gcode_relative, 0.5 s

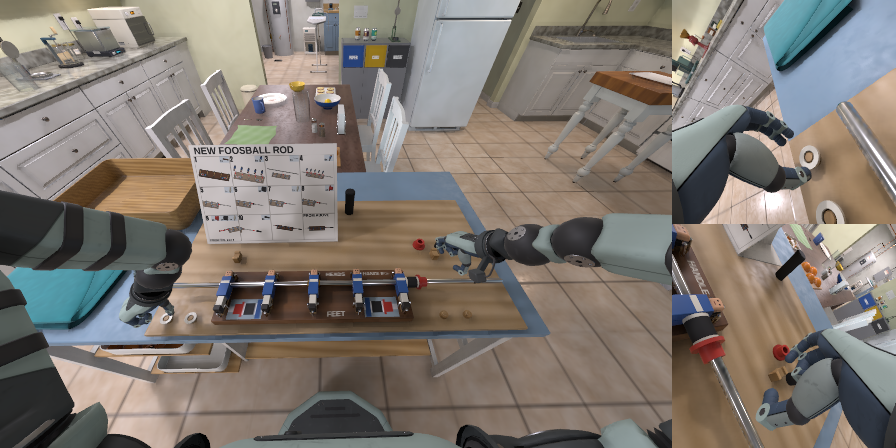R 441 -291 933, -1 0 -100, 94 35 -1, 24, tips 14 14 91, 14 65 92, 5 36 62, -8 34 55. L 345 415 875, -1 0 -100, 25 -97 0, 37, tips 12 -15 105, 20 -64 105, 5 -65 105, -9 -34 56. Base. Camera 133 -2 1412, 68 -2 -74, -2 -100 0

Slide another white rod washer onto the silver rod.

T1 G91 G1 X0.0 Y0.0 Z0.0 A0.0 B0.0 C0.0 S24.2
T2 G91 G1 X0.0 Y0.9 Z-7.9 A0.0 B0.0 C0.0 S37.4
